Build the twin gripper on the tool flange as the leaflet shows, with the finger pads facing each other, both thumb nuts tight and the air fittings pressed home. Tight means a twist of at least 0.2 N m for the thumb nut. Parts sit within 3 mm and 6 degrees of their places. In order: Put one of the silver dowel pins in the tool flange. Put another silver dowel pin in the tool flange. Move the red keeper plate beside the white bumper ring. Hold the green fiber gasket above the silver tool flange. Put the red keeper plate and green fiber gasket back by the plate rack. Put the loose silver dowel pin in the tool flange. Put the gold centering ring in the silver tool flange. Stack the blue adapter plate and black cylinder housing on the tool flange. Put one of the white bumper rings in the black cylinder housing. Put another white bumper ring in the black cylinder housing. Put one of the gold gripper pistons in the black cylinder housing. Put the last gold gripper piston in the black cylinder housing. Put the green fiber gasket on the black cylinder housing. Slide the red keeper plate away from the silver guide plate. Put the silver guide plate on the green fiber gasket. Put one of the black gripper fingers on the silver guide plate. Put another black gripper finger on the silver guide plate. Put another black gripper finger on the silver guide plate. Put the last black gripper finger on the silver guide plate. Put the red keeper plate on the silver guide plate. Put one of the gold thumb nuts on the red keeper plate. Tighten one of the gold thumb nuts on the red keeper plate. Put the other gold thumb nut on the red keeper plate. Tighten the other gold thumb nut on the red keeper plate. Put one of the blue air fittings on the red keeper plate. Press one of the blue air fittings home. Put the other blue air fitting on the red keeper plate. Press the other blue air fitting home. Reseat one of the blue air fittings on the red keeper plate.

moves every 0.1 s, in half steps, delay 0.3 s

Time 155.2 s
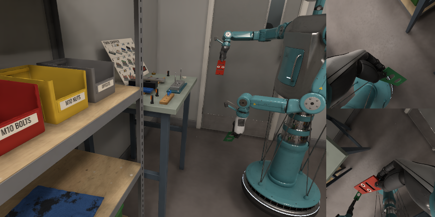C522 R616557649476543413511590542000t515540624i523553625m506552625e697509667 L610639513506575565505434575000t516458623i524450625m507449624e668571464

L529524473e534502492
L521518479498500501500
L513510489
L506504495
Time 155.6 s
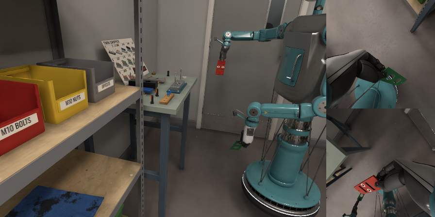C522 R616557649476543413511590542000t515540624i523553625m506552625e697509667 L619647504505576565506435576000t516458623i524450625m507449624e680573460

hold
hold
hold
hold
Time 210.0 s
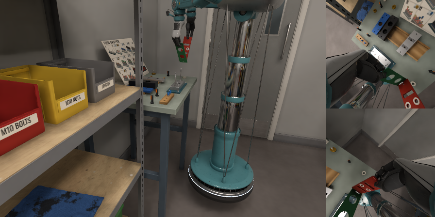C522 R545515625486589457540544580000t516540624i528550624m507552625e613452634 L527523586529578555528437573000t514458623i523450625m502449624e557459516

R477500507e471482505 L477500507499500498500m500514492
R480498505 L482500504t504469483m499513493
R487498504t506532484i492485492e483488506 L486498502
R492498502 L492498502
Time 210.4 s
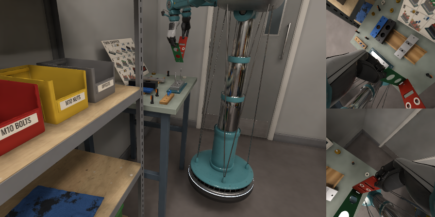C522 R537515627487589457540544580000t516540624i528551624m507552625e604446634 L519523588530578555528438573000t516458623i523450625m506449624e552457520

L496500502m500514491
hold
Rt505531484i497482491m498485491
hold
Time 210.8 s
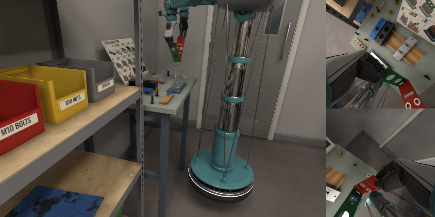C522 R535515627487589457540544580000t516540624i522552624m506551625e602445634 L517523589530578555528438573000t515458623i523450625m505449625e550456522

hold
R500508500e494500514 L500508500e505510502
R500520500e490506525 L500520500e517528507
R501536502e492522520 L500536500e525542515
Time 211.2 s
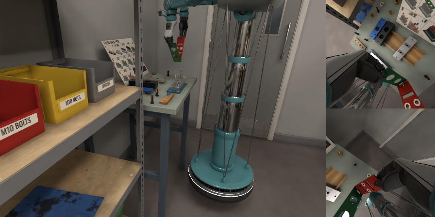C522 R535515627487589457540544580000t517540624i524552624m507550624e602445634 L517523589530578555528438573000t515458623i523450625m505449624e550456522

R498546501e494534505 L501548502e526548517
R500550500e497540499 L502550499e523548516
R500542500t503532484e499540498 L500544500e519546513
R500538500e500540500 L500538500e514544511
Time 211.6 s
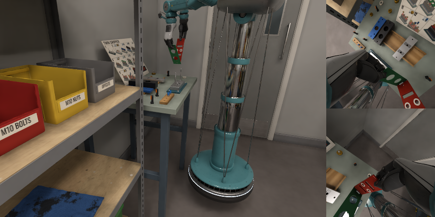C522 R535520627487590457540544580000t517540624i524552624m507550625e600447637 L516527589530578555528438573000t515458623i523450625m505449624e553461524

R500538500e498540501 L502540499e514544511
R500540500e498540501 L500542500e514544511
R500538500e498540501 L500538500e514544511
R500538500e500540500 L500538500e518542514
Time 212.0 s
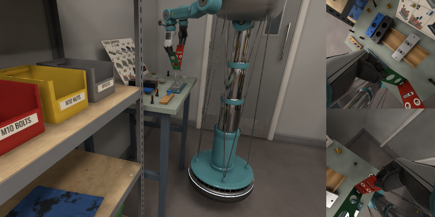C522 R535530627487589457540544580000t517540624i524552624m507550625e600455637 L517537589530578555528438573000t515458623i523450625m505449624e557471527

R500534500e501540502 L500534500e519542517
R500522500e501536506 L500522500e521538516
Lt503469483i495519490m500513492
R500500500
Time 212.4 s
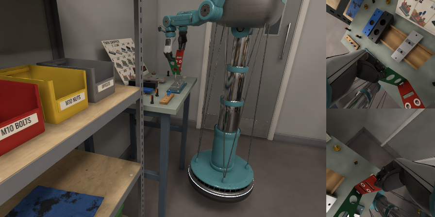C522 R535539627487589457540544580000t517540624i524552624m507550625e600466638 L517547589530578555528438573000t515458623i523450625m505449624e561483531

Rt502532484i495483492m498486491
hold
hold
L500502500
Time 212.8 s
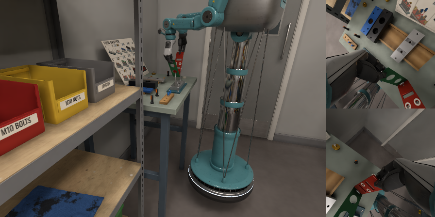C522 R534541627487589457540544580000t517540624i524552624m507550625e600469638 L517549589530578555528438573000t515458623i523450625m505449624e563485532

R500502500 L502504499
R502506499 L502506499501500502500e498502492
R502508499 L502508499
R504510498501500502500 L502508499e494502487
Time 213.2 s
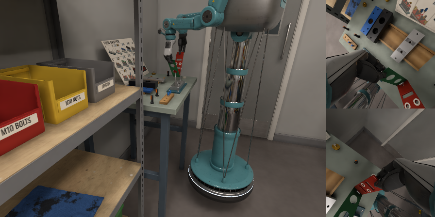C522 R535541627487589457540544580000t516540624i523552625m506551625e600469638 L517549589530578555528438573000t515458623i523450625m506449624e563485532

R504510498 L502510499503500501500
R504510498501500502500t502531484 L502512499504500503500e493500486
R504512498502500504500 L504512500
R503512496 L502512499501500502500e494500487
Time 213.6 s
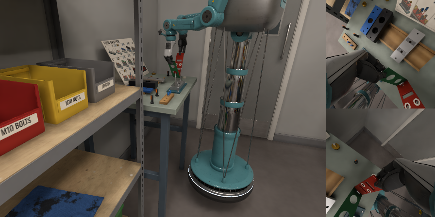C522 R535543627486590458540544580000t516540624i523552625m506550625e601469638 L517551588530578555529438573000t515458623i523450625m506449624e562485530

R504512498501500502500 L502512499501498502500
R502510499 L502510499e492500488
R502508499501500502500 L502508499503500501500
R502504499 L500506500e491500486
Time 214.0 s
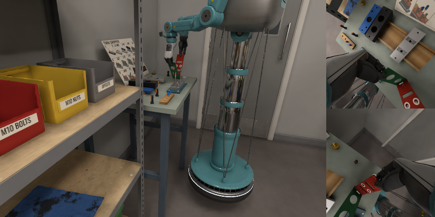C522 R536545627485590459539544581000t516540624i523552625m506551625e602470637 L517553588528578556530438572000t515458623i523450625m506449624e561485528

R502502499t501531484 L502504499
R501502502
hold
hold
